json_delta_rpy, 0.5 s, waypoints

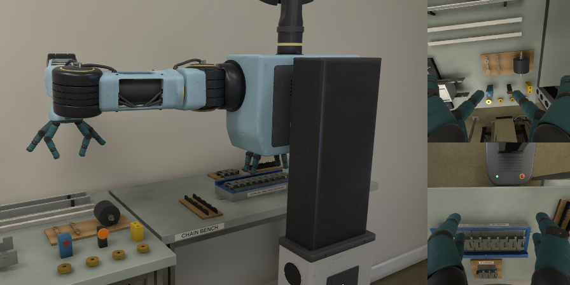R 259 -107 122, 0 0 -100, 0 100 0, 112, tips 18 -66 131, 19 65 132, -19 66 131, -19 -66 132. L 372 475 221, 0 0 -100, -11 -99 0, 112, tips 19 92 115, 19 -92 115, -19 -32 131, -19 31 132. Base. Camera -739 708 483, 83 -51 -22, -52 -85 1

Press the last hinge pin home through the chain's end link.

{"done": true}
